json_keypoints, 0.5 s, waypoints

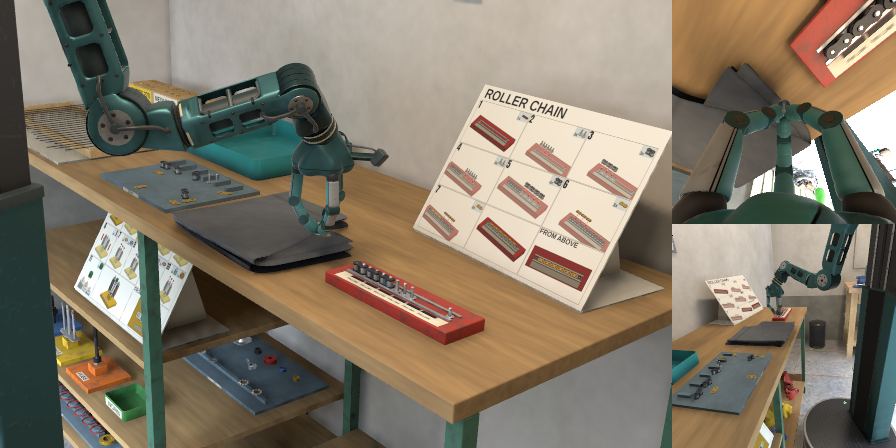R 342 -298 75, 0 1 -100, -99 12 0, 3, tips 0 -9 152, 9 5 152, -9 5 152. Base. Camera -835 -966 551, 83 45 -33, 49 -87 3
{"arm": {"points": [341.6, -299.2, 195.2, 353.4, -299.8, 75.3, 330.6, -297.0, 75.2], "thumb": [0.0, -9.3, 152.3], "index": [8.6, 5.0, 151.5], "middle": [-8.8, 5.1, 151.6]}, "base": [0.0, 0.0, 0.000]}

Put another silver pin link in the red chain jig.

{"arm": {"points": [296.0, -415.0, 194.7, 305.7, -417.7, 74.7, 286.5, -412.3, 74.7], "thumb": [0.0, -5.8, 150.6], "index": [8.2, 3.7, 151.0], "middle": [-7.8, 2.6, 150.7]}}
